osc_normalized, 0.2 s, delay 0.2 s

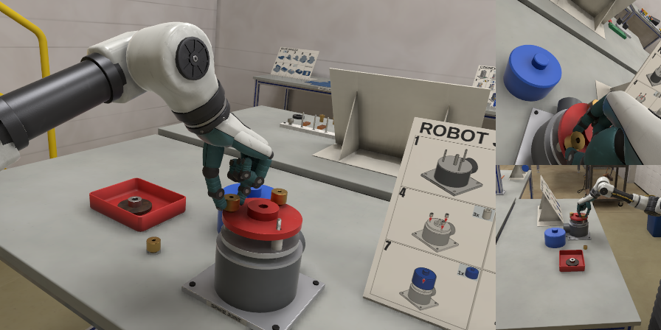R 494 -585 151, 0 0 -100, 97 -25 0, 8, tips 15 31 123, 16 64 125, 7 45 63, -10 43 56, -22 42 51. Base. Camera 80 -902 387, 77 54 -33, 60 -80 8

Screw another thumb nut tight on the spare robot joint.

[0.000, 0.000, 0.000, 0.000, 0.000, 0.000, 0.78, -0.017, -0.082, 0.018, -0.011, 0.101, 0.025, 0.000, 0.000, 0.000, 0.000, 0.000, 0.000, 0.000, 0.000, 0.000, 0.000, 0.000, 0.000]
